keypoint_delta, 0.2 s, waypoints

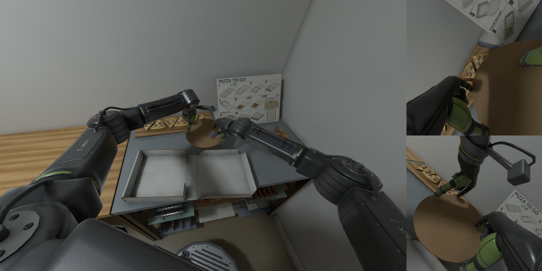R 77 512 507, -8 97 23, -32 -24 92, 58, tips 15 -3 125, 15 96 125, 6 44 74, -10 40 66, -22 39 60. L -74 515 571, -22 96 -15, -9 -17 -98, 57, tips 15 2 125, 15 -95 125, 6 -44 74, -10 -40 66, -21 -39 60. Base. Head 19 46. Camera 1445, 0 72 70, 100 0 0

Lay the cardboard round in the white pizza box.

R500500501494497514504504485t502505501i501500500m500499500r500500500l500500500 L501500500501501504501500495t500500500i501503501m500500500r500500499l500500500 B495504506 E499500
